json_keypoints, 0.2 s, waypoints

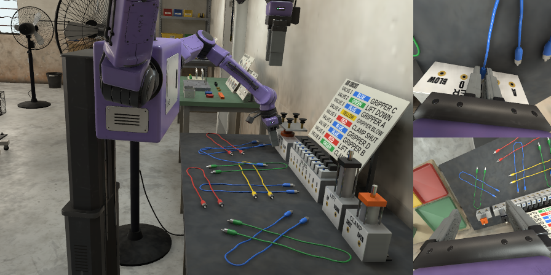R 392 -163 459, 0 0 -100, 0 100 0, 94. L 495 508 42, 28 4 -96, -16 99 0, 12. Base. Camera 306 -1079 541, -6 95 -30, 100 8 5
{"right": {"points": [392.4, -162.8, 578.5, 392.6, -219.7, 458.5, 392.3, -105.7, 458.5]}, "left": {"points": [461.5, 502.9, 157.5, 492.1, 524.0, 42.3, 497.3, 492.3, 42.4]}, "base": [0.0, 0.0, 0.000]}

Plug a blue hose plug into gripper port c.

{"right": {"points": [390.8, -162.6, 578.7, 391.1, -219.4, 458.7, 390.8, -105.4, 458.8]}, "left": {"points": [460.0, 502.0, 158.5, 489.4, 528.6, 43.2, 496.2, 485.9, 43.2]}}
